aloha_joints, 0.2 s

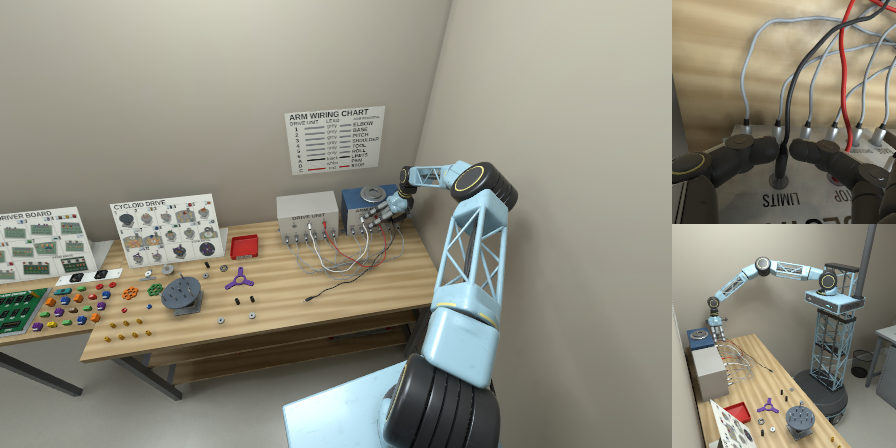R joints 46 78 38 60 -36 51 -97, 842 -375 118, 10 13 -99, 8 99 14, 9, tips 0 -17 158, 30 125 157, 0 15 160, -30 125 157. Torso joints 721. Base. Camera 17 177 1075, 67 -22 -71, -31 -95 0
[0.803, 1.368, 0.659, 1.042, -0.630, 0.889, -1.699, 0.06, 0.000, -0.017, 0.158, 0.030, 0.125, 0.157, 0.000, 0.015, 0.160, -0.030, 0.125, 0.157, 0.721, 0.000, 0.000, 0.000]

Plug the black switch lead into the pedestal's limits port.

[0.823, 1.367, 0.670, 1.075, -0.644, 0.844, -1.740, 0.05, 0.000, -0.018, 0.158, 0.030, 0.125, 0.157, 0.000, 0.014, 0.160, -0.030, 0.125, 0.156, 0.721, 0.000, 0.000, 0.000]
